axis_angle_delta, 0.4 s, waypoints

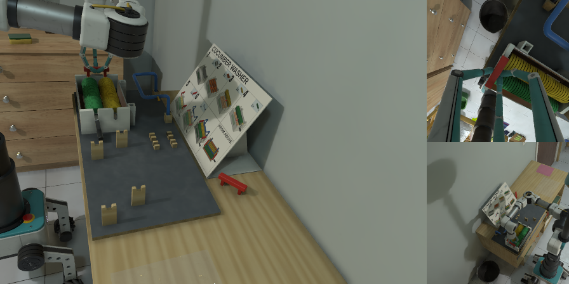R 387 101 120, -1 8 -100, -4 -100 -8, 11, tips 0 -17 199, 5 8 196, -5 8 196. Base. Camera 245 -1051 635, 42 71 -57, 90 -41 16

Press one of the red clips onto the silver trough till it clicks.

position: 0.0 0.0 -2.2; gripper: 0.0; thumb: 0.0 1.8 -0.6; index: -1.0 -1.0 -0.6; middle: 1.0 -1.0 -0.5
base: 0.0 0.0 0.0
